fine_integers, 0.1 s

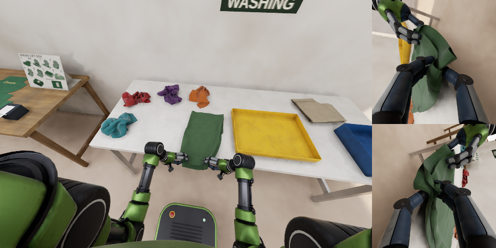R 413 -68 33, 25 85 -47, 25 41 88, 0, tips 0 -10 145, 12 6 147, -12 6 148. L 413 53 32, 23 -84 -49, -25 43 -87, 0, tips 0 8 145, 12 -7 147, -12 -10 147. Base. Head 8 52. Camera 107 11 790, 61 9 -79, 14 -99 0
41299,-6763,3296,5362,25645,15773,0,0,-977,14546,1152,598,14720,-1151,600,14782,41346,5256,3231,-5265,25973,-15529,0,0,826,14549,1151,-721,14733,-1151,-1017,14700,0,0,0,1396,9073

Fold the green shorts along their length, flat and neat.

40412,-6783,5411,7491,24924,16949,0,0,2273,12447,1151,-2116,13174,-1151,-2271,13132,40561,5306,5463,-7567,24996,-16902,0,0,-2398,12403,1152,1968,13199,-1151,1766,13227,-12,-7,-7,1399,9072
